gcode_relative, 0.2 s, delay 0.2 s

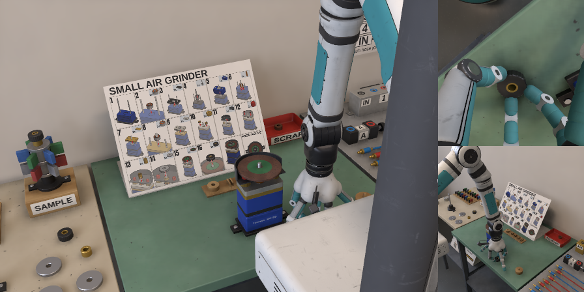R 453 -81 19, 0 0 -100, 100 -2 0, 32, tips 0 -22 146, 110 -36 132, 15 21 146, -14 20 146, -110 -36 132. Base. Camera -272 417 775, 80 -29 -53, -37 -93 -5

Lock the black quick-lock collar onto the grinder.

G91 G1 X1.2 Y0.4 Z38.2 A0.0 B0.0 C0.0 S17.1
M100 (index) -3.2 1.0 2.7
M100 (ring) 0.3 -1.3 -0.7
M100 (little) 2.5 0.5 1.9
